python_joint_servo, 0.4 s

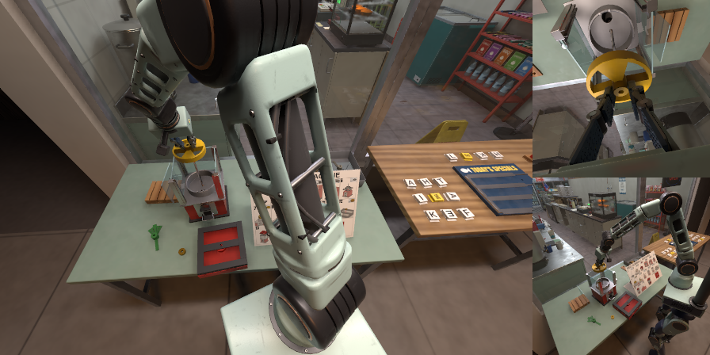R joints -16 20 6 105 -34 34 58, 599 138 376, 49 -10 -86, 20 98 0, 25. Torso joints 429. Base. Camera -8 104 823, 60 -26 -75, -40 -92 0
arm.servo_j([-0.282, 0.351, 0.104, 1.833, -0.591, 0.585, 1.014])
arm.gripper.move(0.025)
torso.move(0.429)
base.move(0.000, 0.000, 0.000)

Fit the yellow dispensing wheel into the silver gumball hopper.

arm.servo_j([-0.309, 0.389, 0.076, 1.855, -0.633, 0.536, 1.070])
arm.gripper.move(0.000)
